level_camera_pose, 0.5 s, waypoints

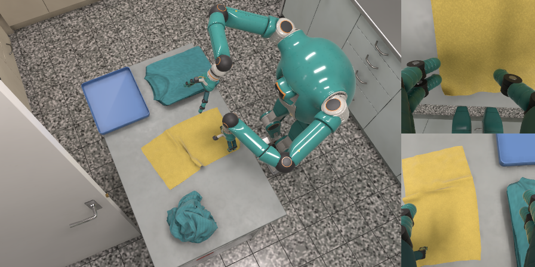R -42 1535 858, -55 79 -26, -42 1 91, 126, tips 0 -75 146, 12 74 146, -12 74 146. L 117 1742 723, 0 100 0, -42 0 91, 65, tips 0 41 146, 12 -41 147, -12 -41 147. Base. Camera 1794, -1 92 40, 100 1 0
R489884465445579474458501591126t500500500i500500500m500500500 L529935431500600500458500591065t500500500i500500500m500500500 B500500500

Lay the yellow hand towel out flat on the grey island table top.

Rt500499500 L529943431501600500458500591049t500494499i500507499m500507499
